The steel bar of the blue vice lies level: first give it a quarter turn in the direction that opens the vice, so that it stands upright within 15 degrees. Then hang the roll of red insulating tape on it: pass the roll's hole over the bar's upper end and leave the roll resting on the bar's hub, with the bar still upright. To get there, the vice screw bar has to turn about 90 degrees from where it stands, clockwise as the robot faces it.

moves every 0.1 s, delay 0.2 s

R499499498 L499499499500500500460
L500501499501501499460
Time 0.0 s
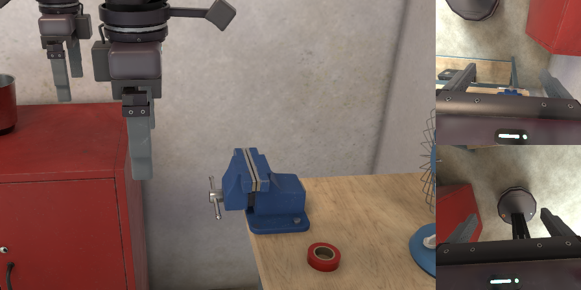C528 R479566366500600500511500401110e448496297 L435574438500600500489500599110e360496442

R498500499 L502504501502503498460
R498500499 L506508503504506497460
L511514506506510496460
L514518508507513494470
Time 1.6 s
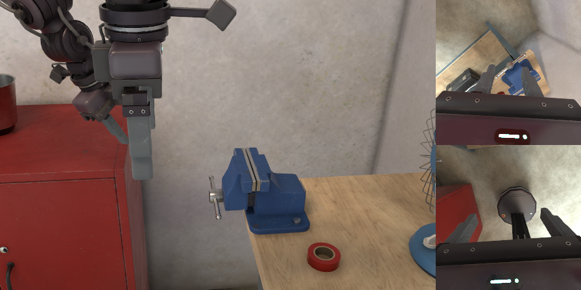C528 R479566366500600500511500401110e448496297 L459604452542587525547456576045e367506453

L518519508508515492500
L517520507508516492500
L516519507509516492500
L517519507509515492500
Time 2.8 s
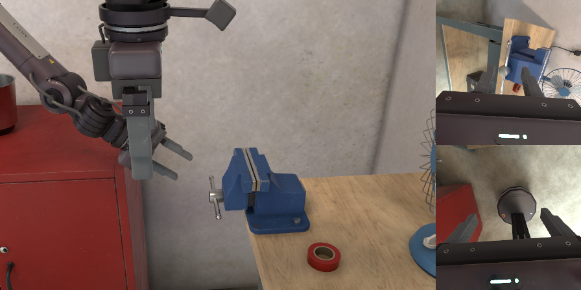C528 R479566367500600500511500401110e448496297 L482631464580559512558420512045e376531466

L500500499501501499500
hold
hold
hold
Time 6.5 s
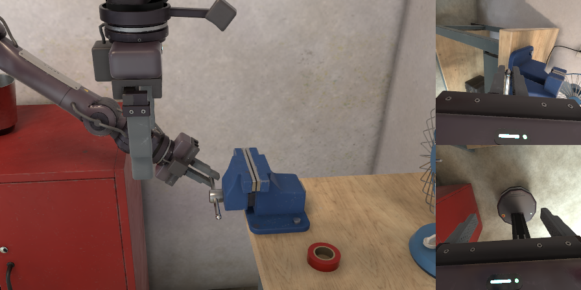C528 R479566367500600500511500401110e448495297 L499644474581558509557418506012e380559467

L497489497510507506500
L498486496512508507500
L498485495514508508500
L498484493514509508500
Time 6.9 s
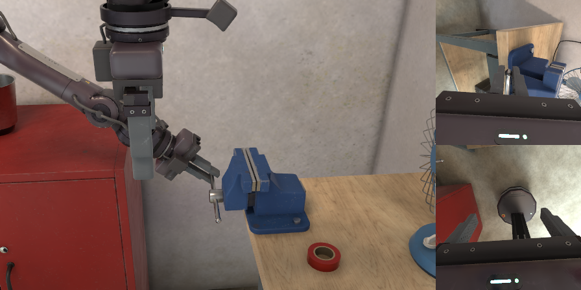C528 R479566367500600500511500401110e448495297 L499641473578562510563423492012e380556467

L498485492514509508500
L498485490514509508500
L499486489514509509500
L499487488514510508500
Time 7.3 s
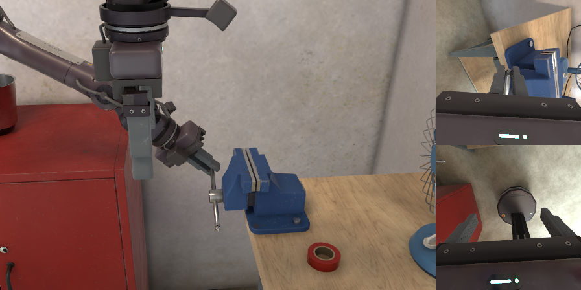C528 R479566367500600500511500401110e448495297 L499635471571569515570436468012e380553468

L499489486514510508500
L499490486514510508500
L500492485514510508500
L500493485514510508500
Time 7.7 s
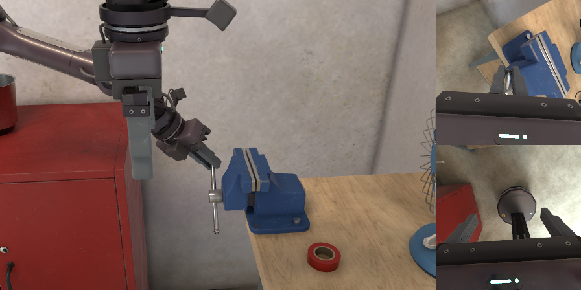C528 R479566367500600500511500401110e448495297 L499630467563574522571455446012e382555467

L500494484514510508500
L500496485514509508500
L500497485514509509500
L500499487512508508500
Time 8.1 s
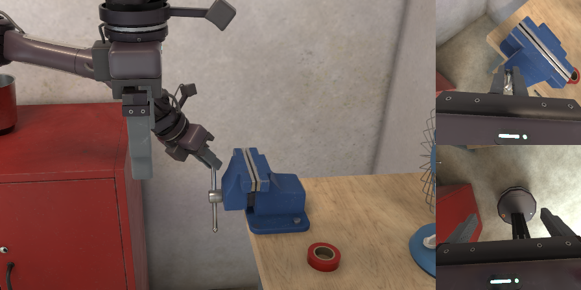C528 R479566366500600500511500401110e448495297 L499627461557576530567478429012e387561467

L500500488510507507500
L500500491507505505500
L500501494504503503515
L500501496
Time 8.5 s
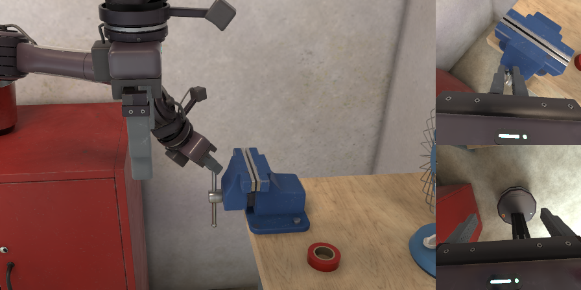C528 R479566366500600500511500401110e448495297 L499626457552576538560499420012e394567464

hold
hold
hold
hold
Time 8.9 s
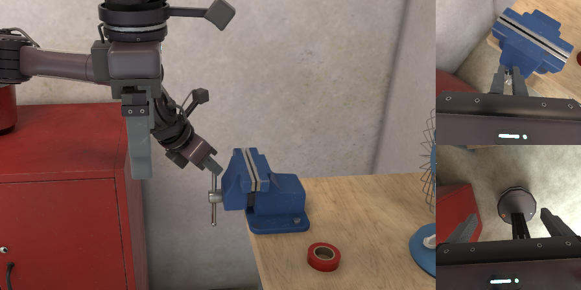C528 R479566366500600500511500401110e448495297 L499626456551576540559502419013e396569464

L499499499500500500500
hold
hold
hold
hold
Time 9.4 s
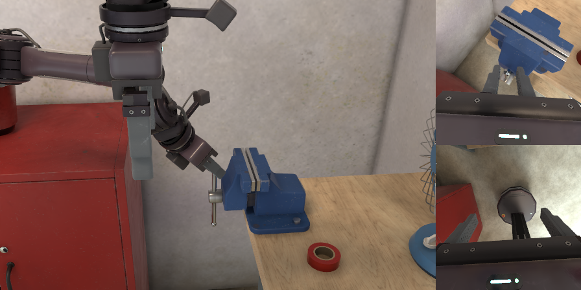C528 R479566366500600500511500401110e448495297 L500627456551577539559502419027e396569464

L499493499500501500500
L499485497500502500540
L504475492499505501540
L512470486499508503540
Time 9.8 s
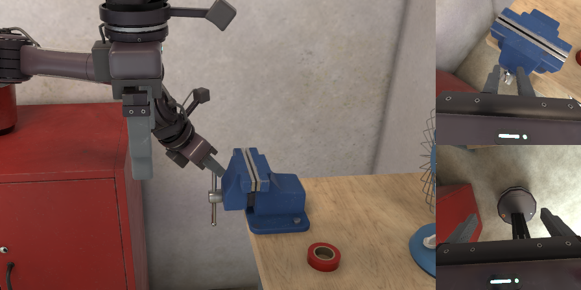C528 R479566366500600500511500401110e448495297 L500625456551577538558502418027e396569464

L526478478499509503540
L538491471499508503540
L543498469499508503540
L544499469499509502540
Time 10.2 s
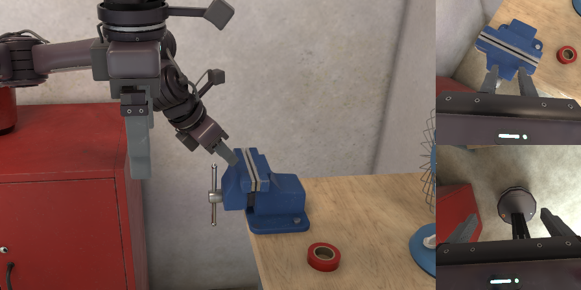C528 R479566366500600500511500401110e448495297 L508615449553579531548502412041e403570462

L543500469499509502532
L541501469499508502500
L540508470498509502500
L539516471498510502500
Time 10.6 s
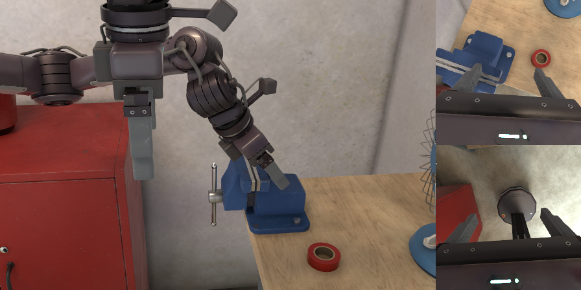C528 R479566366500600500511500401110e448495297 L529616436553582522536503407094e423575451

L535526474499510502500
L530533478499509502500
L523537483499508502500
L516535487499507501500
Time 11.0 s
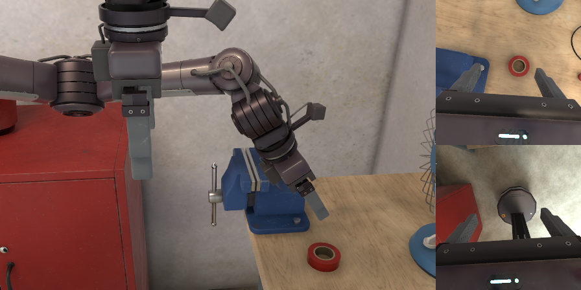C528 R479566366500600500511500401110e448495297 L546625424551585512521501402094e436574439

L508527492499505501500
L503517496499503500500
L501507498
L498502500
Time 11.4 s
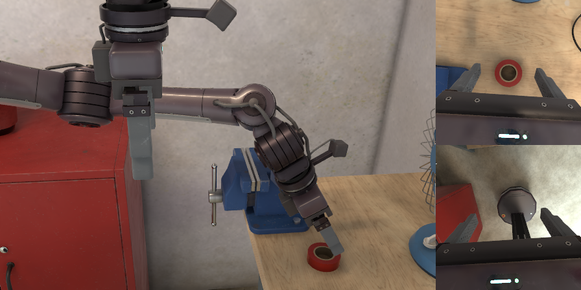C528 R479566366500600500511500401110e448495297 L553639419550587506512500401094e443575430

hold
hold
L499504499500500500492
L498511499
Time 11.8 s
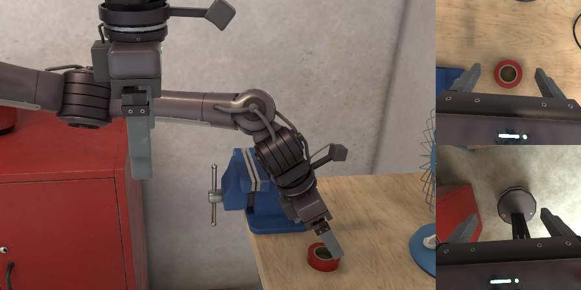C528 R479566366500600500511500401110e448495297 L553640419550586506512500401094e443576430

L497518498
L498522498
L498519498
L497513498
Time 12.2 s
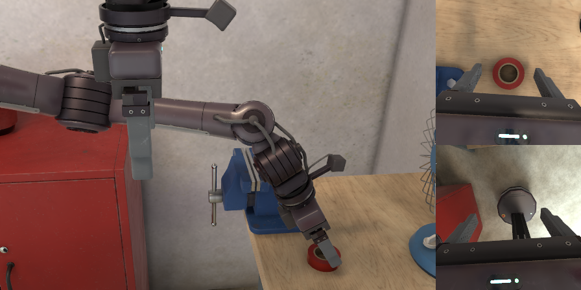C528 R479566366500600500511500401110e448495297 L553647419550587506512500401086e443577428

L498505499
hold
L498498499
L498499499500500501469
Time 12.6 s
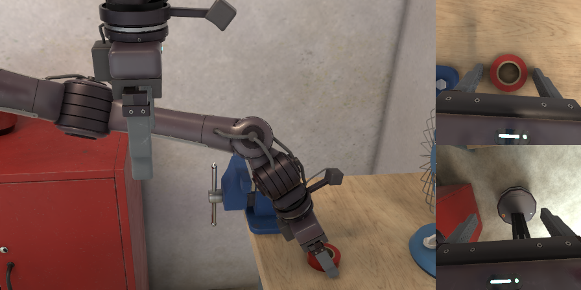C528 R479566366500600500511500401110e448495297 L553652419550586506512500401086e443579427

hold
hold
hold
hold
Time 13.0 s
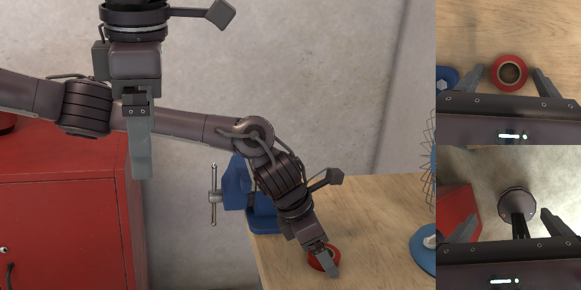C528 R479566366500600500511500401110e448495297 L553652419549587506512500401086e443579426

hold
hold
hold
hold
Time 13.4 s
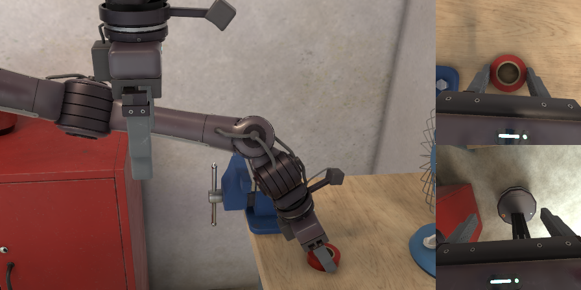C528 R479566366500600500511500401110e448495297 L553652419549587505512500401060e443579426

hold
L498493499
L498485499
L497474500
L494464502
L489457505
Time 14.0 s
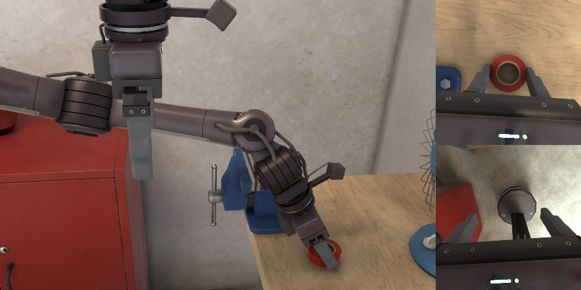C528 R479566366500600500511500401110e448495297 L552648419549587505511500401060e443578427

L484455509
L479456513
L476458515
L471463518
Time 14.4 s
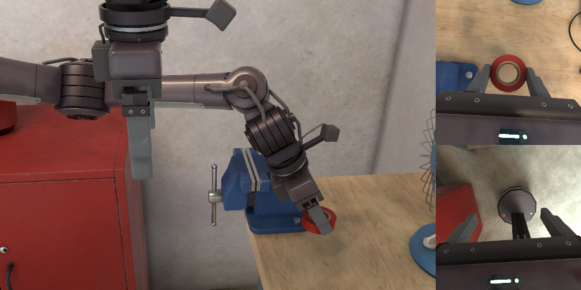C528 R479566366500600500511500401110e448495297 L547629422550587506511500401060e440574435

L466471521e480498522
L462481524
L460489527e469496527
L458496528e463491529
